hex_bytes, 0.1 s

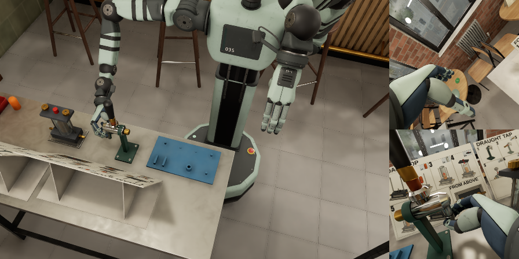R -282 1021 679, 60 41 -69, -75 -1 -66, 13, tips 13 26 104, 20 52 106, 6 51 104, -8 34 50. L 198 574 454, 0 100 0, 27 0 96, 81, tips 13 10 103, 18 -89 104, 3 -89 105, -11 -90 102. Base. Camera 1126, 4 82 57, 100 -4 0

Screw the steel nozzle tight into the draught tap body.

80180880098B7EF747FFF80080080080080080080080080080080D7F0800800800800800800000800800800800800800800800800800800800800800800
